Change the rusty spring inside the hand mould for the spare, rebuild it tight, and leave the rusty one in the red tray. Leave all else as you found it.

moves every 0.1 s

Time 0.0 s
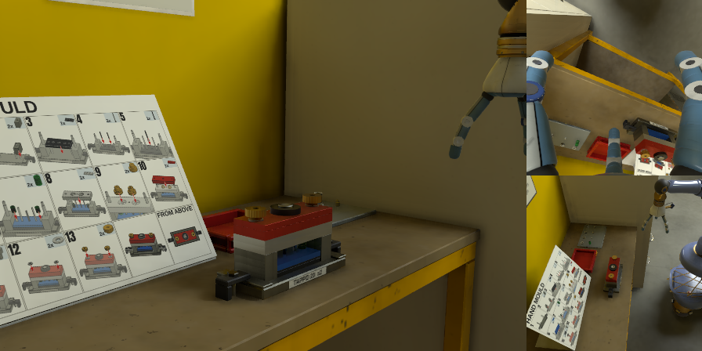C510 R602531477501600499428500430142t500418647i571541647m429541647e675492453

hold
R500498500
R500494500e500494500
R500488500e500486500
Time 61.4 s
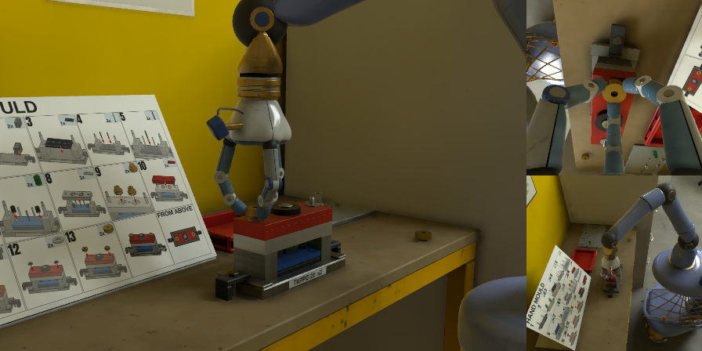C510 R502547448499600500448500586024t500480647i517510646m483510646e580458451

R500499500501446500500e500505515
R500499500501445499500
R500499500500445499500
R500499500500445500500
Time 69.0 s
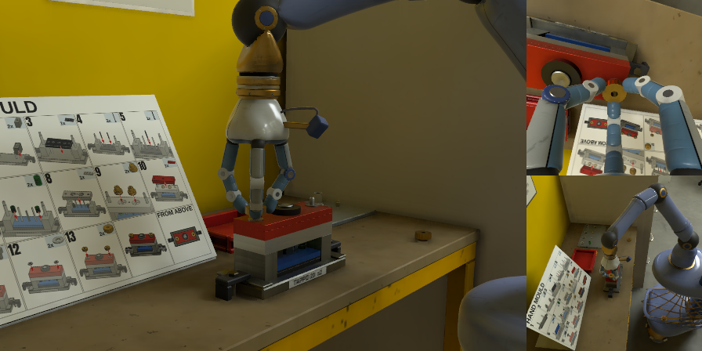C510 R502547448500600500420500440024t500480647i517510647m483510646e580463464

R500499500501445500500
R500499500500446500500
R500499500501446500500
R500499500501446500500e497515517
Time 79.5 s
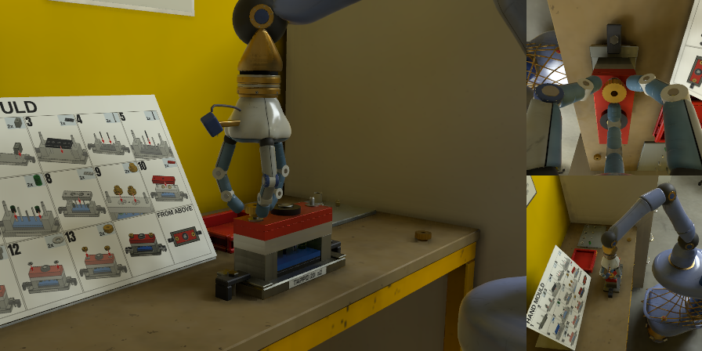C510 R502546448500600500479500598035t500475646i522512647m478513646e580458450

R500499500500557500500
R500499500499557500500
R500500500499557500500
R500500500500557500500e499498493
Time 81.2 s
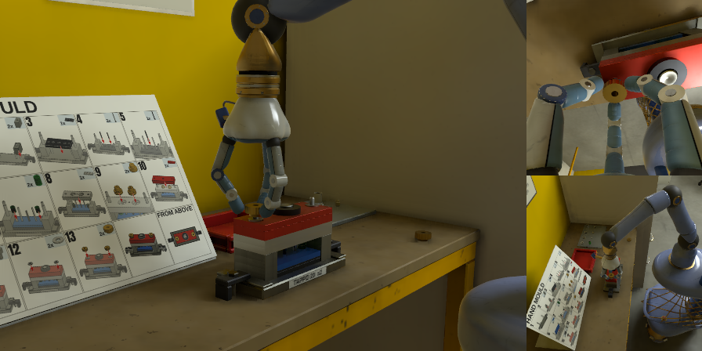C510 R502546448500600500600500509030t500477647i519511647m480512647e579456441

R501499500500490500500t500506500i499500500m505497500
R500500500501482500500t500501500m505497500
R500500500501471500500t500502499i496498499m502499499
R500500500500459500500t500506497i491494496m507496496
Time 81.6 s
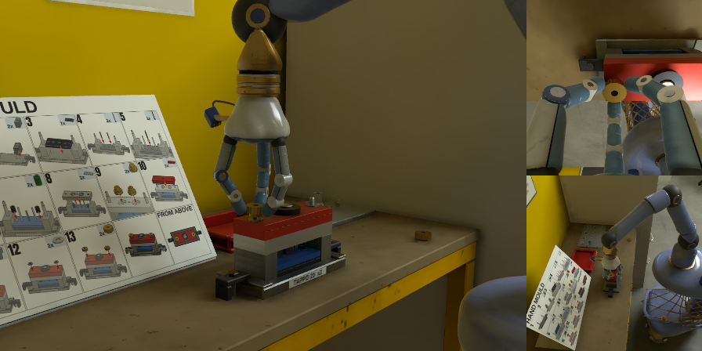C510 R502546448500600500593500537027t500478647i519512647m482510648e579456442

R500500500500450500500t500510496i488491494m511495494
R500500500501446500500t500510496i487490493m512494494e502502512
R500499500501446500500t500511495i486490492m513494493
R500499500500445500500i486490492m514493493
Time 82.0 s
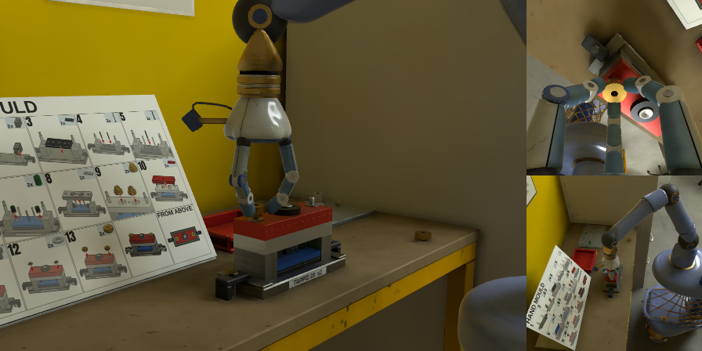C510 R502546448500600500539500592025t500480647i517511647m483510646e579457446

R500499500500445500500
R500499500501445500500
R500499500501445500500
R500499500501446499500e500505514
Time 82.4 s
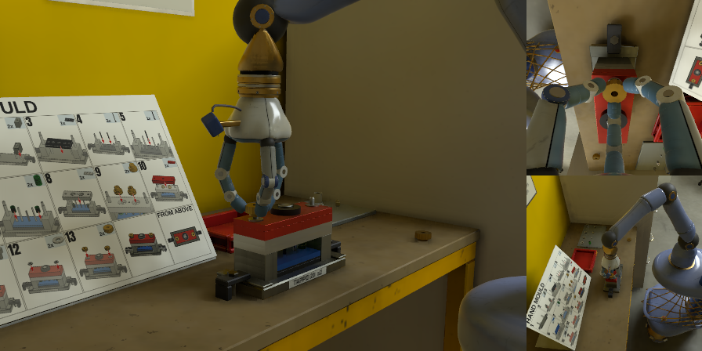C510 R502546448499600500457499590024t500480646i517511647m483510646e580457450

R500499500500446499500
R500499500500446500500
R500500500500445500500
R500499500501445500500
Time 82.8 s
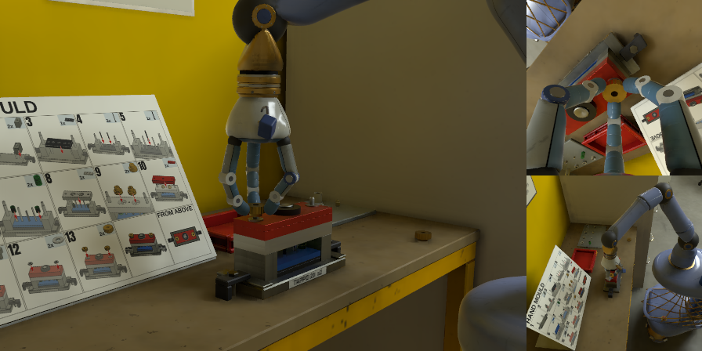C510 R502546448500600500404500529024t500480646i517510647m483510646e580460456

R500499500501446500500e500508517
R500500500501446500500
R500500500500446499500
R500500499501446499500
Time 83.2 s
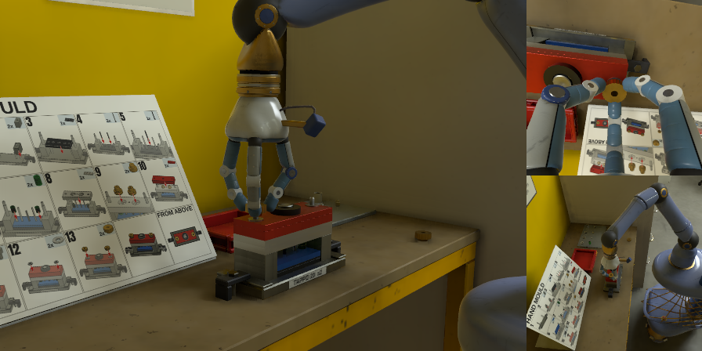C510 R502546448500600500415500448024t500480646i518510647m483510646e580463464

R500500500501446500500e499511518
R501500500500446500500
R501500500500446500500
R500500500501446500500
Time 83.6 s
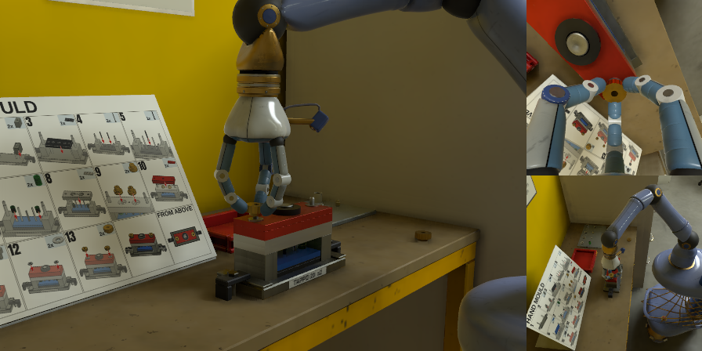C510 R502546448499600500481500402024t500480646i518510647m483510646e580468471

R500500500501445500500e496516517
R500500500501445500500
R500500500501446500500
R501499500501446500500e495517515
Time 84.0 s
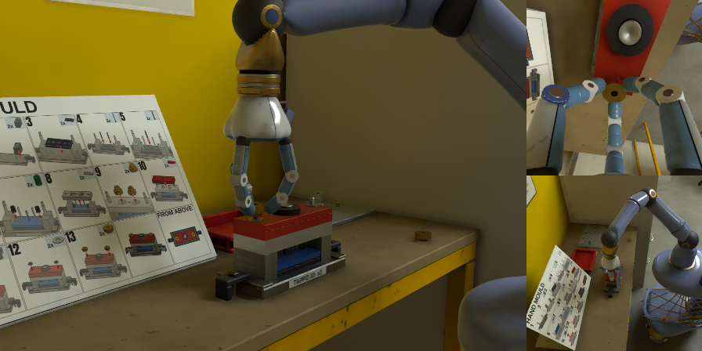C510 R502546448499600500560500420024t500480646i518510647m484510646e578475478

R501498500501446499500
R500498500501445500500
R500497500500449500500
R501498500500469500500i485492493m512492494e497512507
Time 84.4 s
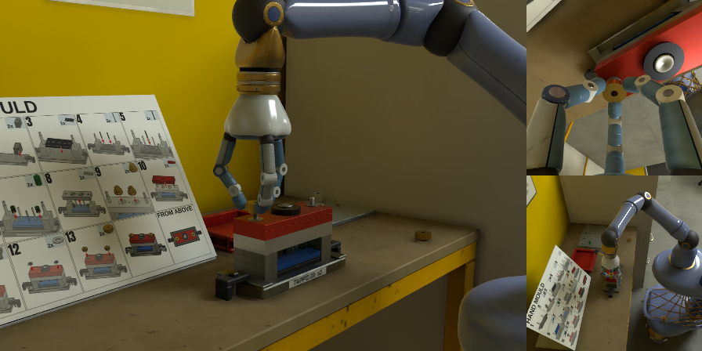C510 R502545448500600500599500489024t500480646i518510647m484510646e576482483

R500500500500489500500
Rt500509496i487493494m510493495
Rt500507497i489494495m508495496
hold
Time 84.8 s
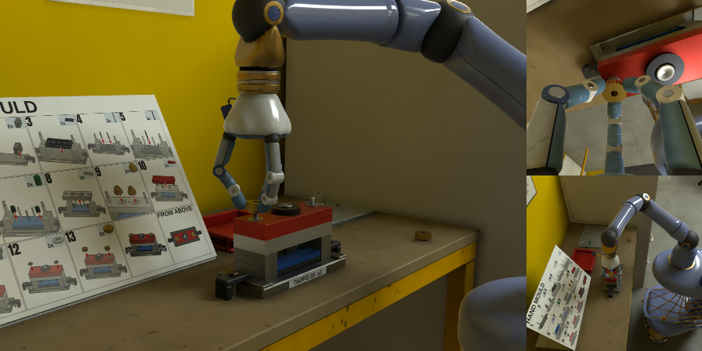C510 R502545448500600500600500499025t500480646i518510647m483510646e576484484

hold
R500492499500501500500
R498485498500504500500
R493484495500514500500
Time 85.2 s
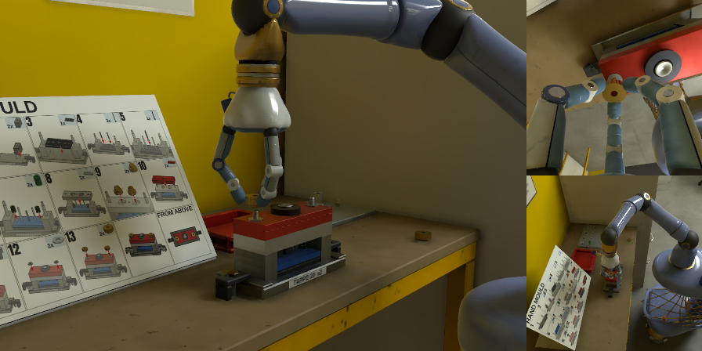C510 R502542448500600500600500496025t500479646i518510647m483510646e576482483

R487487491500525500500
R481492486500537500500
R477497482500546500500t500510496i487492494m511494495e480494476
R474499480500551500500i486492493m512493494e477497474
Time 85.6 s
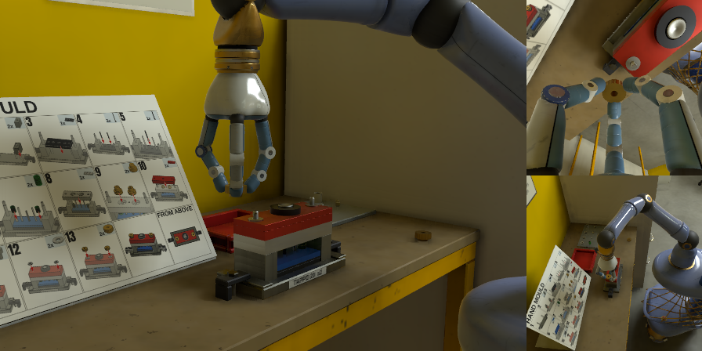C510 R494538442500600500584500446025t500480646i518510647m483510646e569479474

R473500481499552501500t500511495i485491492e477498472
R473501480499553501500e478501472
R473504480500554501500e476505472
R473510480500553501500m513493494
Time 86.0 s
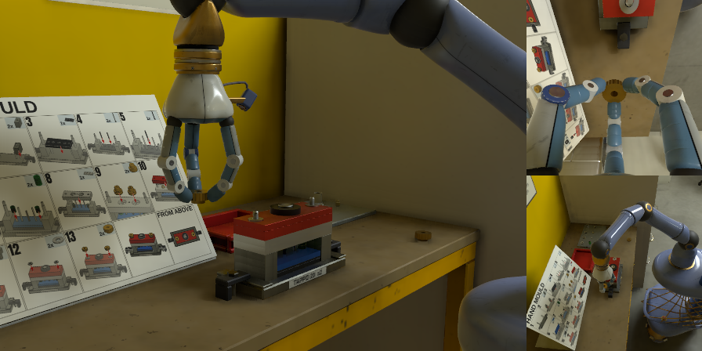C510 R482539433500600500518500402024t500480646i517510647m483510646e558480461

R474518482499550501500
R480532486499539501500
R486544491500526501500
R493547495500513501500
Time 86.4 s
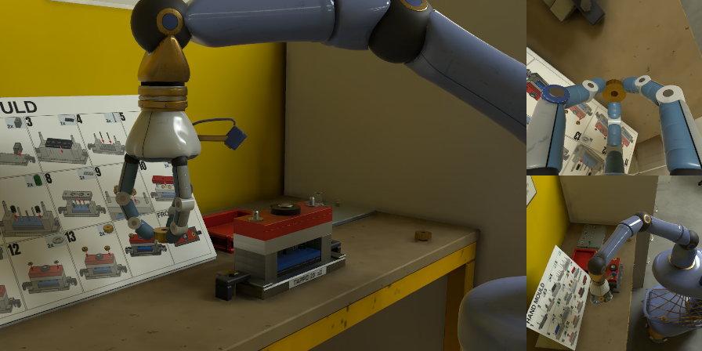C510 R472553427500600500459500409024t500480646i517510647m483510646e550486453

R498545499
R501534501e495513508
R501524500500500500500
R500518500t500509497i487493494m510493495
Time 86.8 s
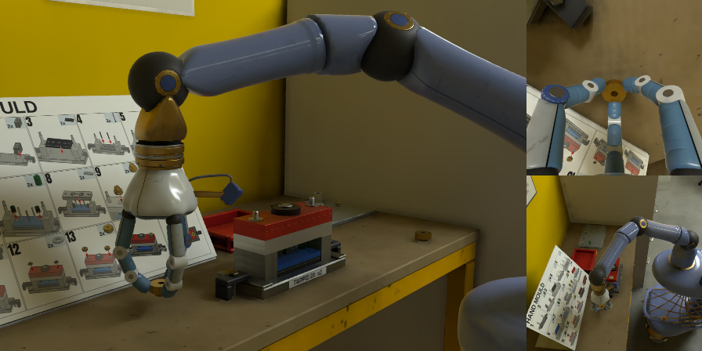C510 R472569426500600500456500410024t500480646i517510647m483510646e547491455

R501513500t500507497i490494495m508495496
R501507500
hold
hold
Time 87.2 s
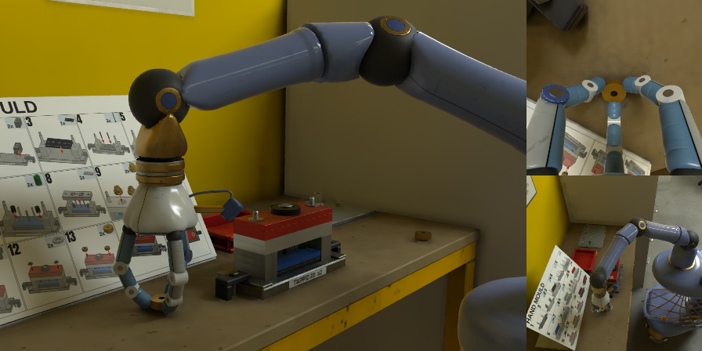C510 R472573426500600500456500410025t500479646i518510647m483510646e547493456

hold
R500499501t500504499i495497498m504498499
R500498501t500500501i499500500m501500500
R500498500t500499500i501500500m499500500
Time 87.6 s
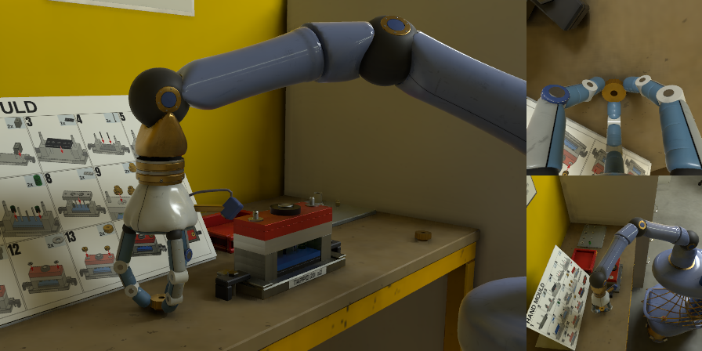C510 R472572426500600500456500410027t500478647i518510647m482510647e547493456

R500498500t500499499i501501499m499501499
R500498500t500498499i502501499m498501499
R500497500t500497500i502501500m498501500
R501491500t500492500i507504500m493504500
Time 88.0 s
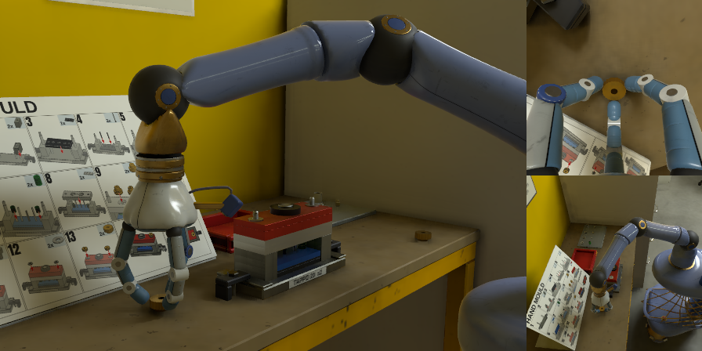C510 R472571426500600500456500410032t500475647i521512647m480511646e547492456

R501482500t500487500i511507500m488507500
R502469502500503500500t500484500i515509500m485509500
R506459505500507500500t500483500i516509500m484510500
R514451512500518500500t500483500i516509500m484510500
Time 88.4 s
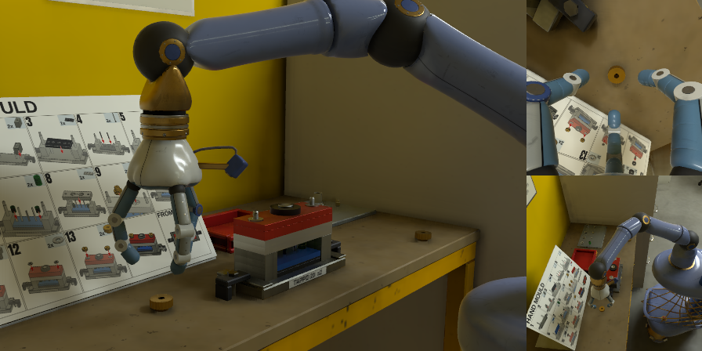C510 R474556428499600500448500414070t500456647i537521647m463521646e550486455

R523450520499530500500t500482500i516509500m484509500e527468508
R532460528499542500500t500482500i516510500m484509500e536466513
R538473535499551499500t500488500
R541486537499555499500
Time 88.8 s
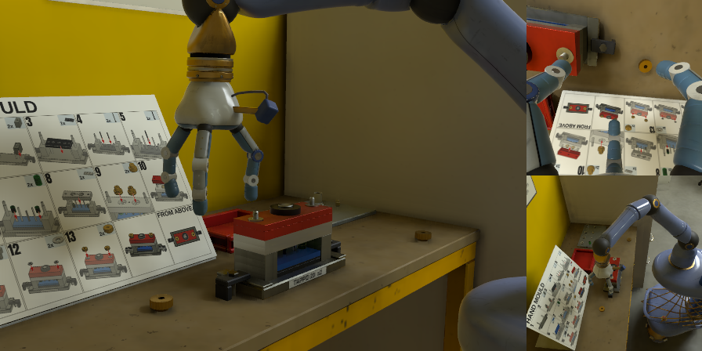C510 R488541441499600500406499465110t500436647i554532647m446531647e566471459

R542495538499556499500
R541499537499555499500i501500500
R539500535499552499500
R533500529499543499500
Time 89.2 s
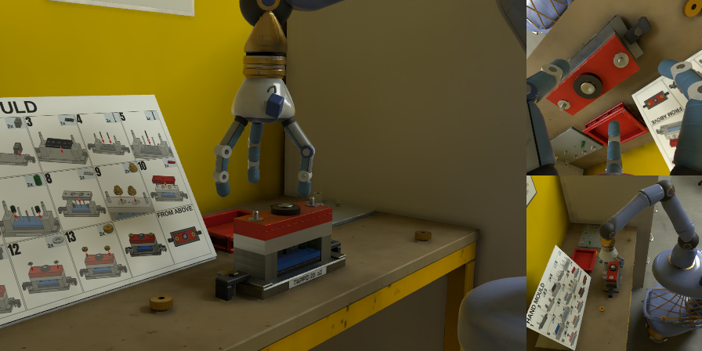C510 R506540457499600500410499544112t500436647i555532647m445532646e584458457

R525501522499533499500e519490496
R515504514500520499500
R508507508500510499500
hold
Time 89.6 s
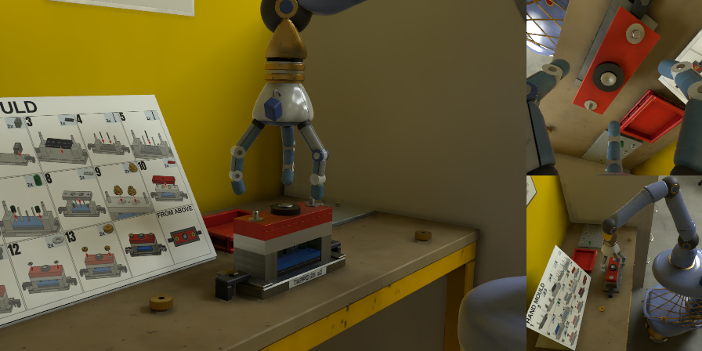C510 R511542462500600500425500567112t500436647i555532647m445532646e590455455

hold
R500500500
R500500500500500500500
R500501500
R500503500
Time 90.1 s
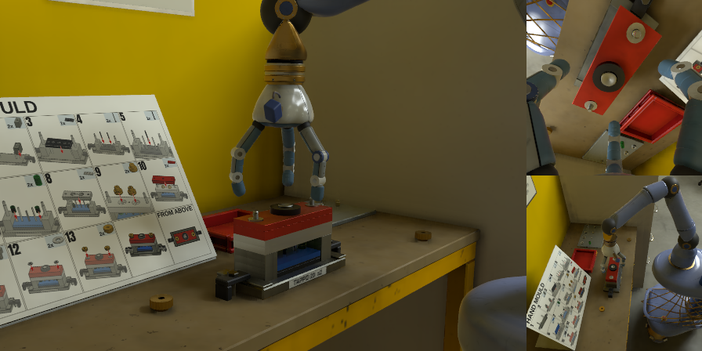C510 R511542462500600500425500566112t500436647i555532647m445532646e589455455

R500507499
R500512499
R500516500
R500518500
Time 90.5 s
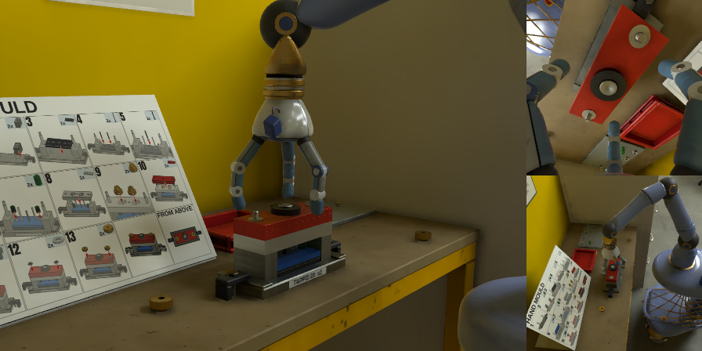C510 R511548462500600500425500566112t500436647i555532647m445532646e588456457

R500516500
R500512500
R500509500
R500505500
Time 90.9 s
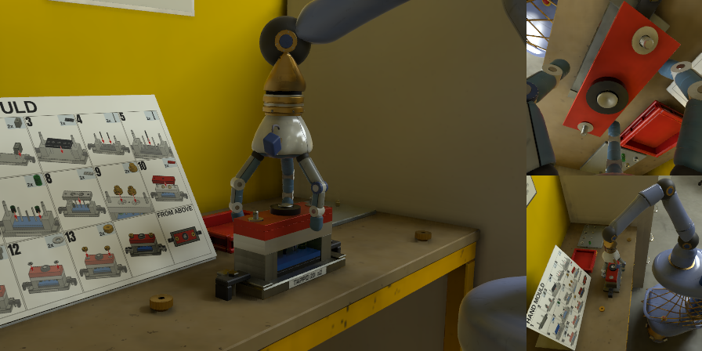C510 R511553462500600500425500566112t500436647i555532647m445532646e586458458

hold
hold
Rt500512500i492495500m510494500
Rt500530500i484490500m516491500
hold
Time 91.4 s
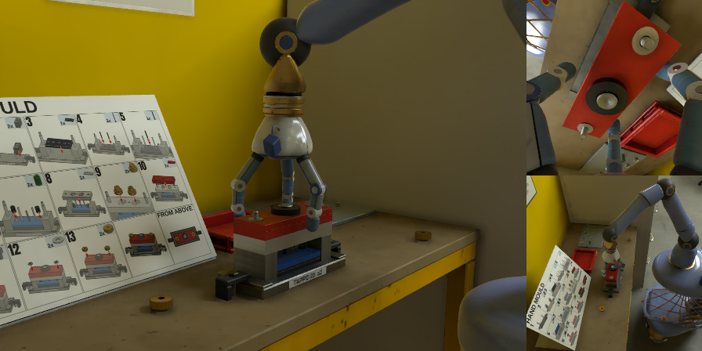C510 R511554462500600500425500566092t500449648i549528647m453528647e586458458

Ri486491499m512492500
Rt500519496i483488497m514489499
Rt500529491i482486496m517485497
Rt500535488m517481496
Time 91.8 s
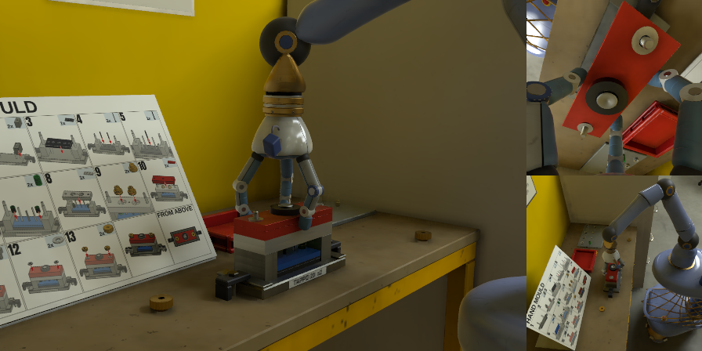C510 R511553462500600500425500566075t500457648i538527646m461527647e586458458

Rt500538486m515478495
Rm514474494
hold
hold
R500495501
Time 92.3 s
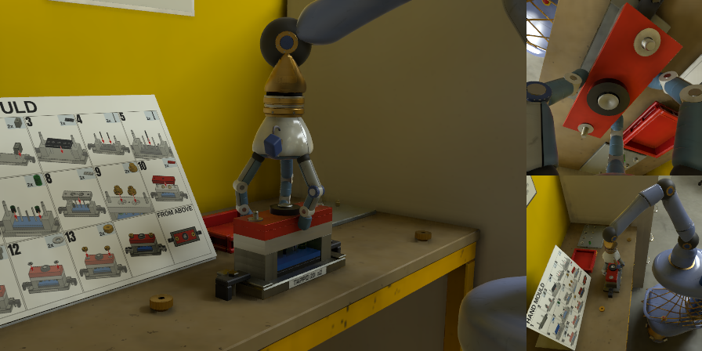C510 R511554461500600500425500566074t500458647i536529646m462527647e586458458

R500489501
R500481500
R500476500
R499471501
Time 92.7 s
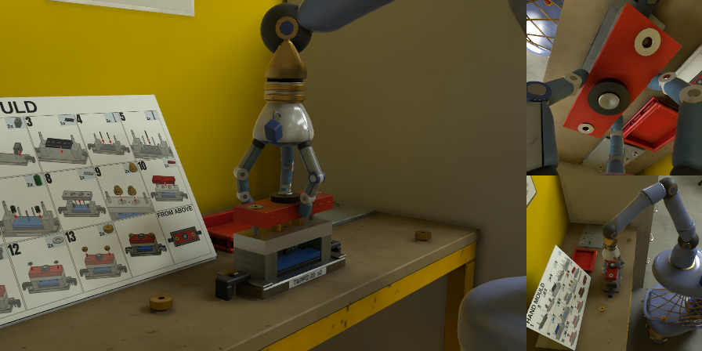C510 R512547461500600500425500566073t500459647i535529646m462527647e588456456

R499470500
R498473497
R495477492
R489484482
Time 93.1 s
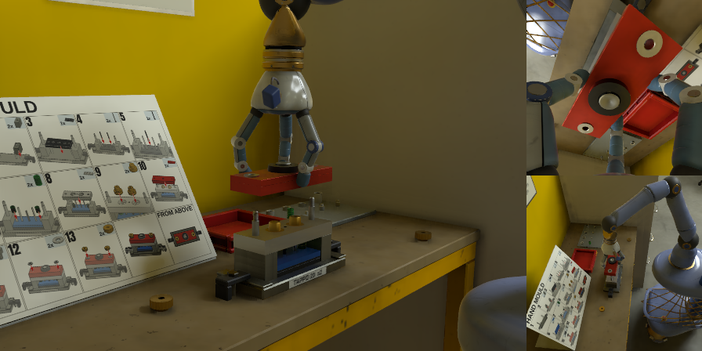C510 R510536460499600500425500566073t500459647i534530646m462527647e590454453

R483492473
R478497465
R474498459e474511498
R472498455500501500500e470514496
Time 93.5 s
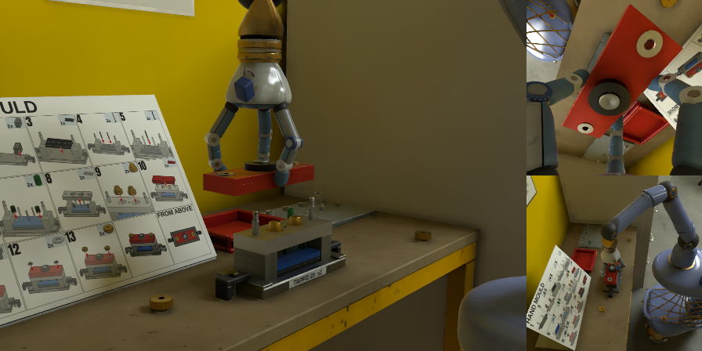C510 R501535445500600500425500566073t500459647i534530646m462527647e581458452

R471499453
R471501453
R471506454
R473514458
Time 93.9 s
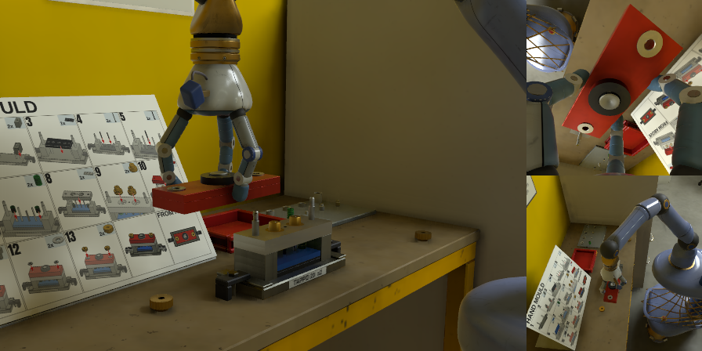C510 R488537425501600501426500567073t500459647i534530646m462527647e566465446

R476523462
R484534474
R491541486
R497540496499500501500e489513505
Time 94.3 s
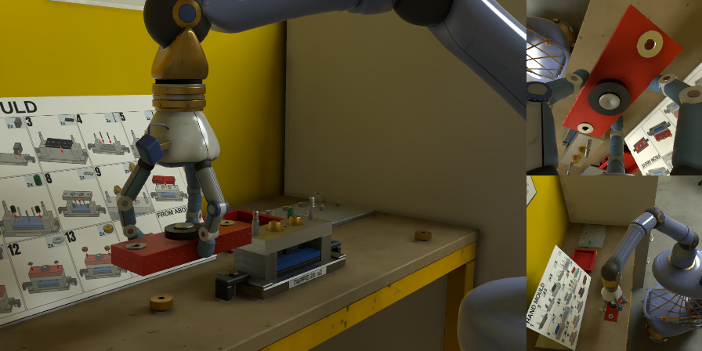C510 R480552412501600501426500567073t500459647i534530646m462527647e555474441

R500537500
R501530502
R501523501
R501517500
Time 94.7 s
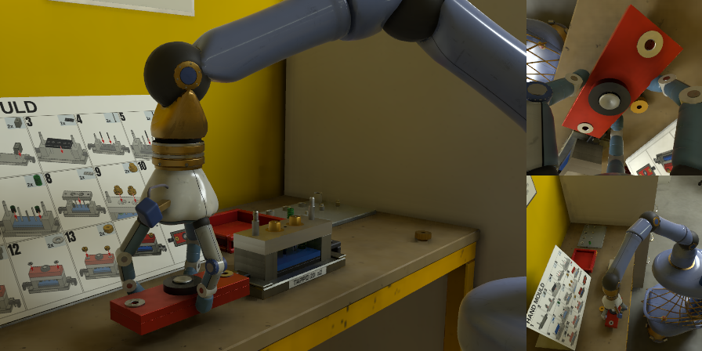C510 R480567412500600500426500567073t500459647i533531646m462527647e552478442

R501514500
R501511501
R500507501
R500502500
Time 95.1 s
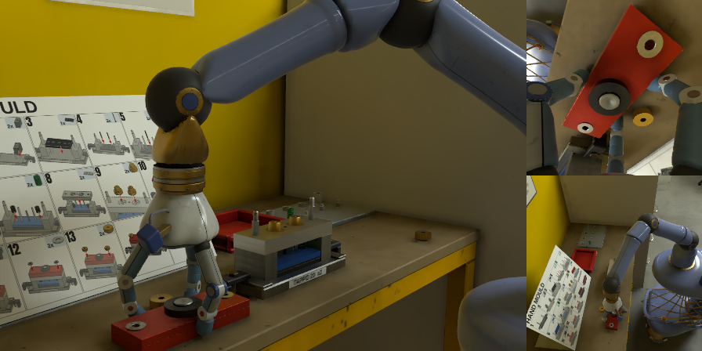C510 R480573412500600500426500567073t500459647i533531645m462527647e550480443

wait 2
R501501500t500504500i495493499m500497500
R501500500t500500501i500500501m500500501
R500499500t500499500i501500500m499500500
R501499500t500499499i502500500m499500500
R501499500t500499499i502500500m498500500
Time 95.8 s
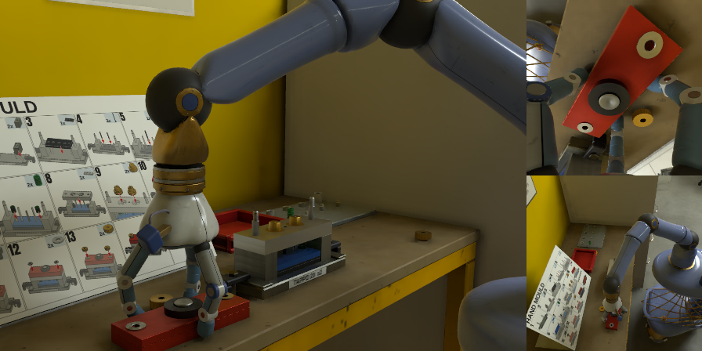C510 R480572412500600500426500567077t500457648i534532646m460529647e550480443

R500497500t500498500i503501500
R500490500t500490500i510501501m491502500
R501482500t500485499i518502500m484504499
R502470503t500483499i519501500m481506498
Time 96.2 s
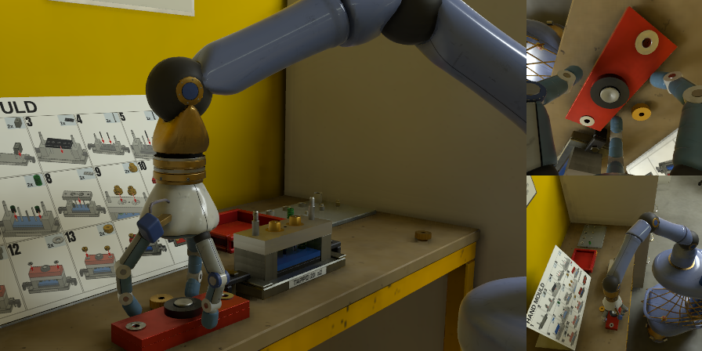C510 R480568412500600500426500567094t500448647i543533646m452531647e551479442

R504460507t500488499i513500500m489503499
R510452516t500494500i505499500m497500500e520480508
R517451526m502498500e526477513
R524460538i500499500m503498500
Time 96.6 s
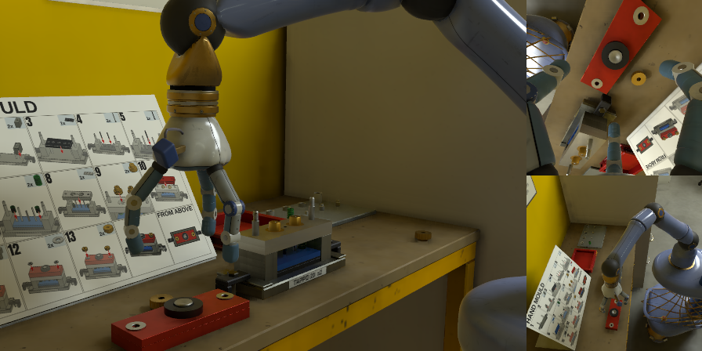C510 R484549419499600500426499567114t500436647i555533646m442533646e561470445

R530472546
R533485552
R534494555
R534498554501499499500
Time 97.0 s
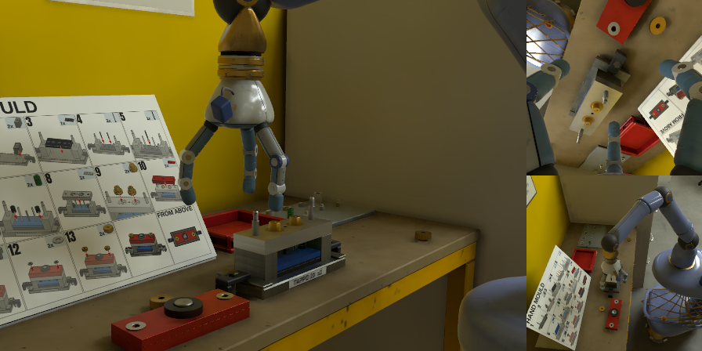C510 R498541441499600500426500567113t500436647i555533646m444532646e578459452

R532500550e530489511
R527500541
R521501533
R513504520
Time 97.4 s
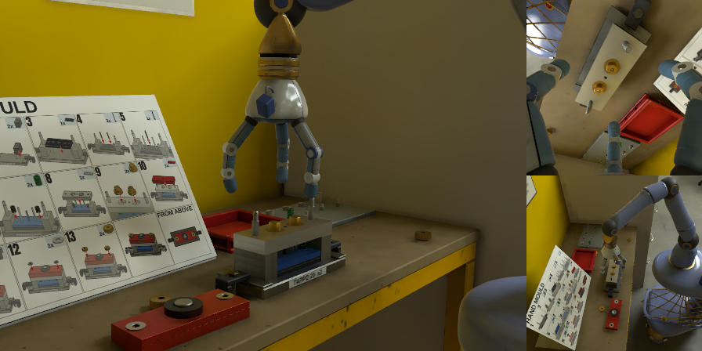C510 R510540459499600500425499566113t500436647i555533646m444532646e589455455

R506507510
hold
hold
R500500500
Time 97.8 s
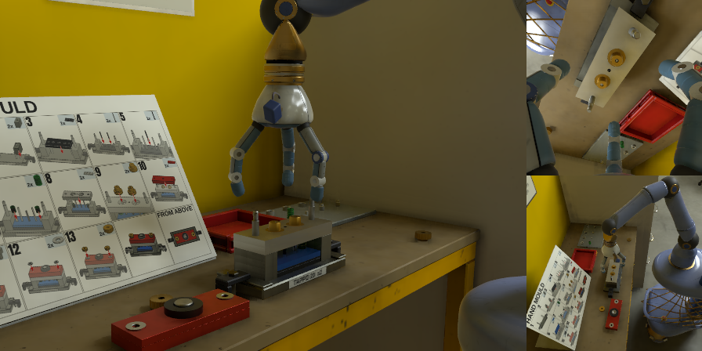C510 R511542462500600500425500566113t500436647i555533646m444532646e589455456

hold
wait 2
R501504500
R501510500
R501516499
